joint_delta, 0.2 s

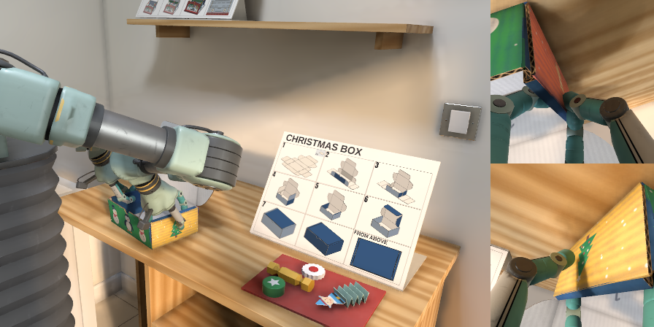R joints 67 29 -101 117 62 -102 44, 491 -103 52, 53 -3 -85, 10 99 3, 47, tips 0 -6 146, 31 24 146, -42 26 146. L joints 61 33 -90 117 63 -107 40, 506 134 67, 53 6 -84, -17 98 -3, 10, tips 0 -4 142, 12 -21 142, -11 -3 138. Torso joints 434. Base. Camera -151 -862 540, 73 61 -31, 65 -76 3

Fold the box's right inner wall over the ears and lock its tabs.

R499501498499499500498456t500523482i467475481m536477486 L498496495493499497498511t492473476i494540486m516505490 B500500500
